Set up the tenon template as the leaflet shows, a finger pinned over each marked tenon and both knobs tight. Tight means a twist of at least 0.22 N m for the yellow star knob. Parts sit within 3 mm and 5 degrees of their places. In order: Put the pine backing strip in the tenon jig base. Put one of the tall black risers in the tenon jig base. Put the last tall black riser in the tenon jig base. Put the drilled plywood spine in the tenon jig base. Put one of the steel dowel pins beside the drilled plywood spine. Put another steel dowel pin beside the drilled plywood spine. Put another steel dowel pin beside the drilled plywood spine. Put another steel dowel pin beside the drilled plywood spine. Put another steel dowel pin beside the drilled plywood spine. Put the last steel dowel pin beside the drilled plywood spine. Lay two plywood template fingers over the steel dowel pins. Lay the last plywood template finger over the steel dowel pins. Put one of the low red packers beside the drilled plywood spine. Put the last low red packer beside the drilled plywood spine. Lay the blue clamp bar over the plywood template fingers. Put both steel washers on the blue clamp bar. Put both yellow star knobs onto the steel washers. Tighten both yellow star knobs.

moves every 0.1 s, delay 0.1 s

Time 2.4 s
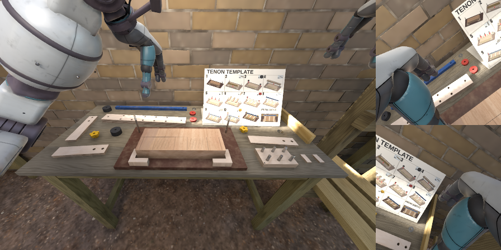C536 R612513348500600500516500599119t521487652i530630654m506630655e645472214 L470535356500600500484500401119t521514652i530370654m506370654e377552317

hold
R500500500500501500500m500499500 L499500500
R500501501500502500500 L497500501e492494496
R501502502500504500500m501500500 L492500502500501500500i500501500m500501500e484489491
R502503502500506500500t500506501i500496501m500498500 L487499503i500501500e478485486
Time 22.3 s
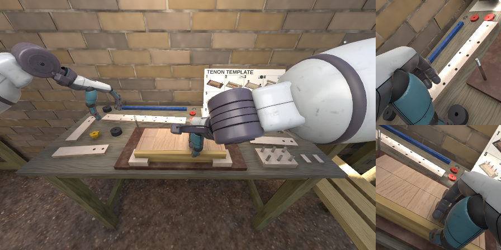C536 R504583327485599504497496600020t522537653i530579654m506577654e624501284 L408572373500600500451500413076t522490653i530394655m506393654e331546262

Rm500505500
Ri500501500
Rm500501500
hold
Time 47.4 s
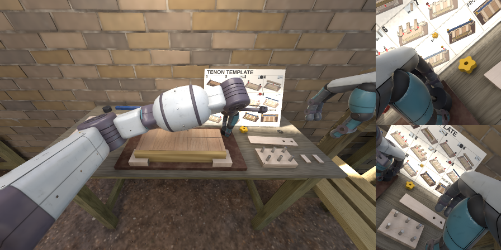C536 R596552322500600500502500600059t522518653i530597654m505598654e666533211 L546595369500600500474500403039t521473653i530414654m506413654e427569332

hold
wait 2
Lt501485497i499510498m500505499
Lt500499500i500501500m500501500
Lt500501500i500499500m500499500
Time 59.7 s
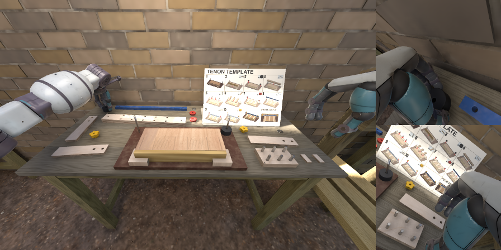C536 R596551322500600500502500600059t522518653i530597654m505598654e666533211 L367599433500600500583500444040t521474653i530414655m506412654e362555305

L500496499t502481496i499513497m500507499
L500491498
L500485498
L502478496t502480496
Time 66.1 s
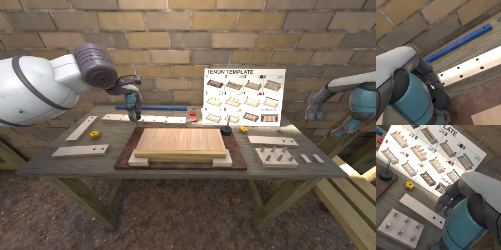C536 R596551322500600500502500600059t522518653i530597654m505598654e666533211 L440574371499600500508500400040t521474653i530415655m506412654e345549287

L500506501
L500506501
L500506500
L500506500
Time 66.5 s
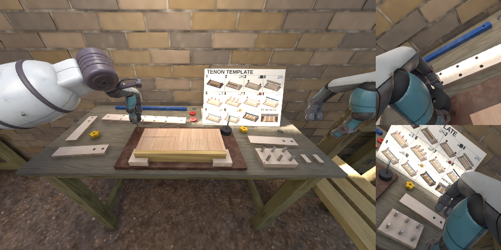C536 R596551322500600500502500600059t522518653i530597654m505598654e666533211 L440577371499600500508501400040t521474653i530415655m506413654e345549287

L500498501
hold
hold
hold
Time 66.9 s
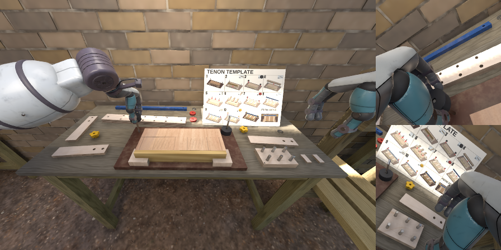C536 R596551322500600500502500600059t522518653i530597654m505598654e666533211 L440576371499600500508500400040t521474653i530415655m506413654e345549287

hold
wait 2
L500501500
L500503500
L500505500
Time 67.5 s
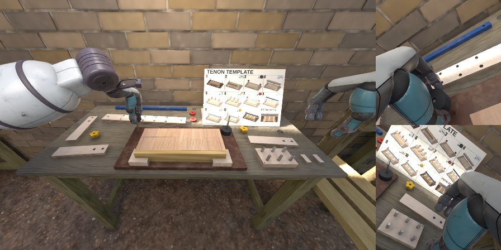C536 R596551322500600500502500600059t522518653i530597654m505598654e666533211 L440577371499600500508500400040t521474653i530415655m506413654e345549287

L500506500
L500506499
L500506499
L499506499
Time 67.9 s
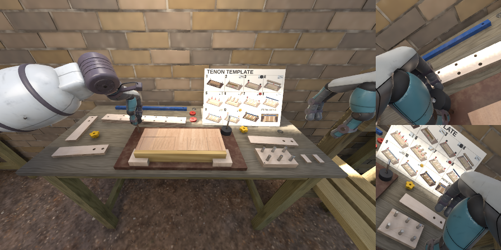C536 R596551322500600500502500600059t522518653i530597654m505598654e666533211 L440579370499600500508501400040t521474653i530415655m506413654e344550286

L499506500
L500506500
L500506499
L500506499
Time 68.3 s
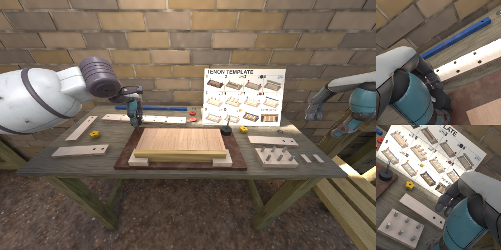C536 R596551322500600500502500600059t522518653i530597654m505598654e666533211 L439582370499600500508501400040t521474653i530415655m506412654e344551286

L500505500
L500505500
L500505500
L500506500
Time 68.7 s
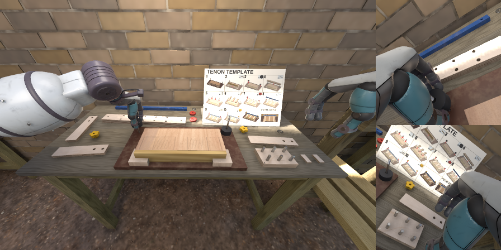C536 R596551322500600500502500600059t522518653i530597654m505598654e666533211 L439584370499600500508501400040t521474653i530415655m506412654e344552285

L500506500
L500506500
L500506500
L500507500
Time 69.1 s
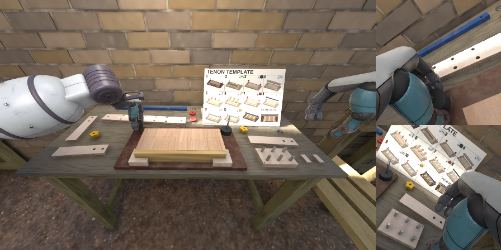C536 R596551322500600500502500600059t522518653i530597654m505598654e666533211 L439587370499600500508500400040t521474653i530415655m506412654e344553285

L500506500
L500506500
L500506500
L500506500
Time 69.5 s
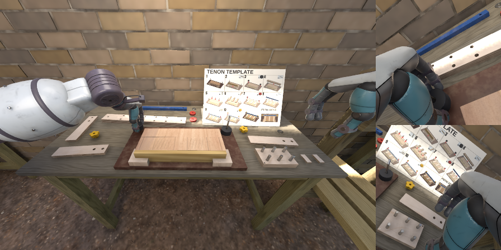C536 R596551322500600500502500600059t522518653i530597654m505598654e666533211 L440589370499600500508501400040t521474653i530415655m506412654e344554284

L499506500
L499506500
L500506500
L500506500
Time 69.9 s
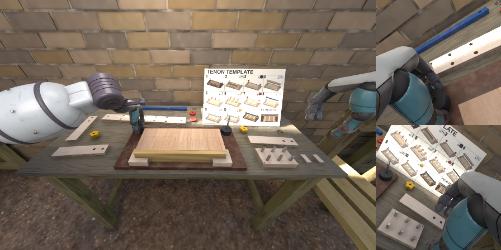C536 R596551322500600500502500600059t522518653i530597654m505598654e666533211 L439592370499600500508500400040t521474653i530415655m506412654e343554284

L500506500
L500505500
L500505500
L500504500
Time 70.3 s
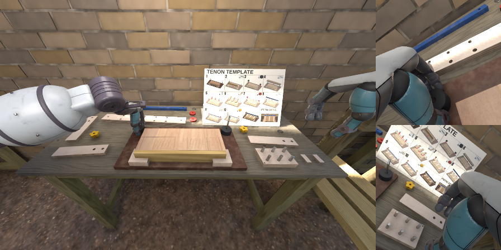C536 R596551322500600500502500600059t522518653i530597654m505598654e666533211 L439594370499600500508500400040t521474653i530415655m506412654e343555284

L500503500
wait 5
Lt502483497i499510498m500506498
Lt500497500i500502500m500501500
Lt500501500i500499500m500499500
hold
Lt500500499i500499500m500499500
L500501500t500501500i500499500m500499500
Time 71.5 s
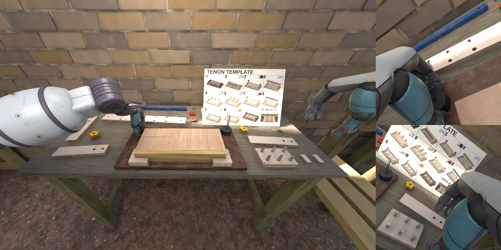C536 R596551322500600500502500600059t522518653i530597654m505598654e666533211 L439595370499600500508501400044t521476653i530413655m505411654e343555284

Lt500504500i500496500m500496500e499496500
Lt500507500i500490499m501491500
Lt500508500i500488500m500491500
Lt501504500i500492500m500494500
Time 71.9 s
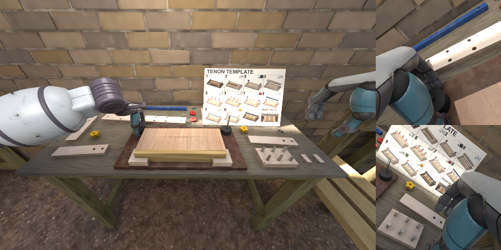C536 R596551322500600500502500600059t522518653i530597654m505598654e666533211 L439595370499600500508501400059t521482653i530404654m506403654e343554284

hold
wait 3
R497500501 L500498500
R494500502 L500495500
R488500505 L500490500
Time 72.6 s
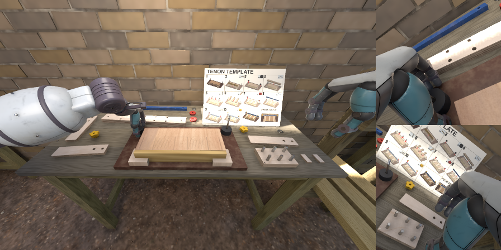C536 R596551322500600500502500600059t522518653i530597654m505598654e666533212 L439594370499600501508501400062t522484653i530401655m506401654e343554284

R481500508 L500486500
R474500511 L501481500
R468500514 L501477500
R464500517e491494541 L500472500
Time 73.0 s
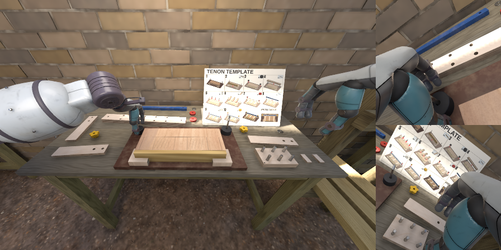C536 R587551326500600500502500600059t522518653i530597654m505598654e664533224 L440588370499600501508501400062t522484653i530401655m506401654e344552285

R461500518e489493543 L500471500
R461500519e487494544 L500469501
R461501519 L499470501
R463502521 L496472502
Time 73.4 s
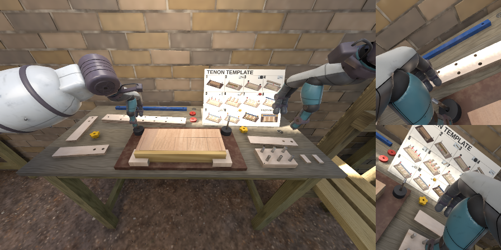C536 R571552334500600500502500600059t522518653i530597654m505598654e658531243 L440576370499600501508501400063t522484653i530401655m506401654e345549287

R462501521 L493474504500501500500t500501500m500499500
R462502521e480496541 L485481508500502500500i500499500m500498500
R461503520e478495540 L477489512499503499500m500499500
R461503521e476495539 L472494515499504499500t500502500i500498500m500498500
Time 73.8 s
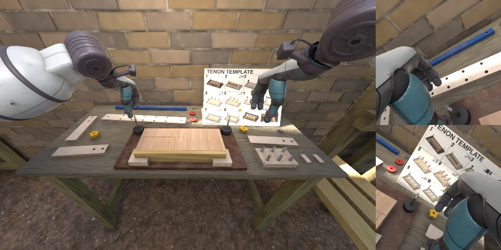C536 R556552342500600500502500600059t522518653i530597654m505598654e649529260 L435566373499600500506500400064t522484653i530400655m506400654e343546286

R461503522e474497539 L472496515500504500500t500501500
R462503522e473497537 L473498515501503500500t500502500i500498500m500498500
R463505522e473499535 L473499515500503500500
R462504522e471498534 L472498516500503499500t500502500i500498500m500498500
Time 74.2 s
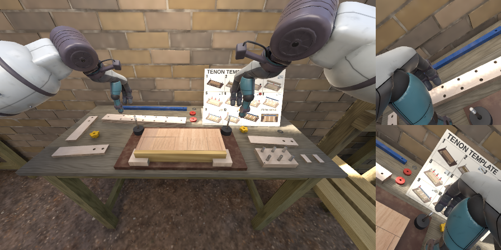C536 R540554352500600499502501600059t522518653i530597654m505598654e638527276 L424565379500600500501500400067t522486653i530398655m506398654e340545281

R461506522e470499533 L473500515500503499500m500499500
R461506522501501500500e468499532 L472502514501502500500e494497489
R462507522501502500500e467499530 L473503514501502500500t500501500e494496490
R463507522501503500500e467499528 L474505514501502500500
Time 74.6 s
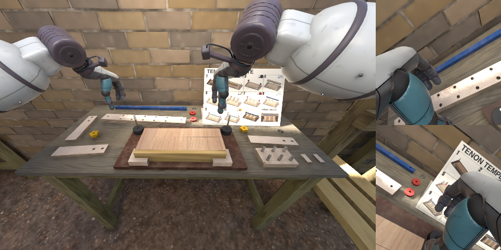C536 R524556361501600500503500600059t522518653i530597654m505598654e625527290 L413565385500600499497499400070t521487653i530397655m505397654e338544277

R464510523501503500500e466501527 L475509515500502500500
R465509524501503500500e466501525 L476509515
R467512523500503500500e467504523 L476512515500502500500m500499500
R468512525e468504520 L476511515
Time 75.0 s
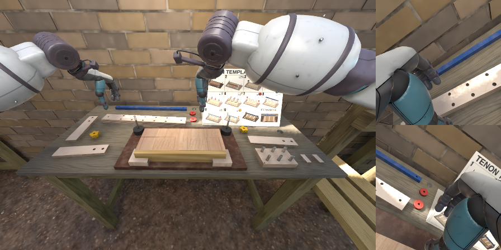C536 R509559371501600500508500600059t522518653i530597654m505598654e610527301 L402568391500600499495499400070t521488653i530397655m505397654e337545275

R470515527501501500500t500499500i500502500m500501500e469506518 L477514514501501500500
R474520528e472508516 L478516513501501500500
R477525527e475512514 L478518513
R482527526t500498500i499502500m500502500e480514511 L478517514500501500500
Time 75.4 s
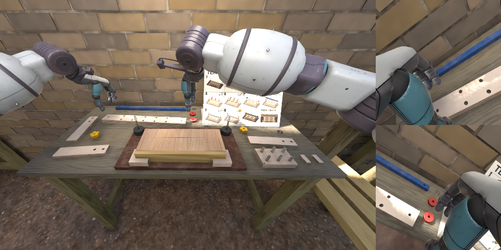C536 R498567382501600499509501600061t522518653i530599654m505599654e598530309 L393575398500600499492499400071t521488653i530397655m505396654e336546274

R485525523501500501500e483513508 L480515513
R490525519t500497500i500502500m500502500e487514506 L484515510
R492522516t500498500e490512504 L487511507501500500500
R495521512i500502500m501502500 L491511505
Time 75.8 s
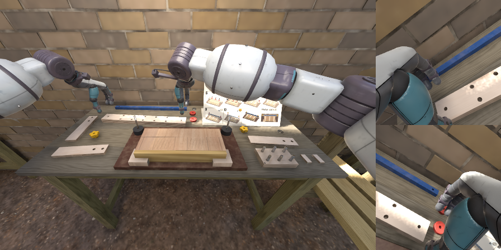C536 R492577391500600499509501600065t521515653i530601654m505601654e591535312 L385581402500600499491499400071t521488653i530397655m505396654e337547274

R496515511i500501500 L493508505
R498511507 L496507504
R499507504 L498503503
L499501501
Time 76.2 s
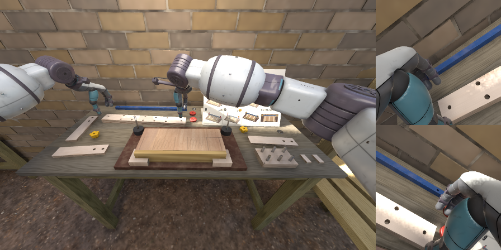C536 R490583395500600500509500600067t521515653i530602654m506602654e589539312 L383584404500600499491499400071t521488653i530397655m505396654e337548274

R500500500
hold
hold
hold
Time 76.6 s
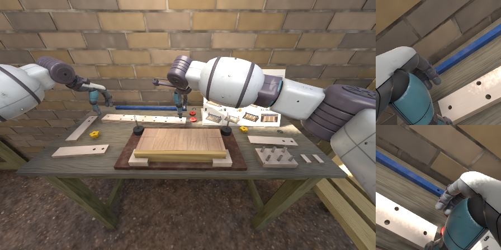C536 R490584395500600500509500600067t521515653i530602654m506602654e589539312 L382585405500600500491500400071t521488653i530397655m505396654e337548274

R500501500
R500503500 L500501500
R500504500 L500503500
R499505501 L500505500
R499505501 L500506501
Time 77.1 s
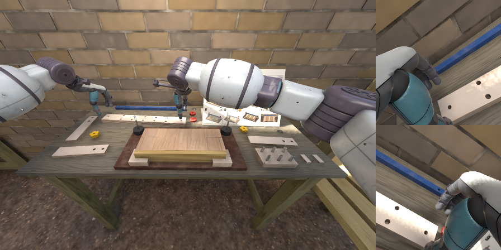C536 R490585395500600500509500600067t521515653i530602654m506602654e589540312 L382586405500600500491500400071t521488653i530397655m505396654e337548274

R499506500 L500506501
R500506500 L500505501
R501506500 L500505500
R501506500 L500506500
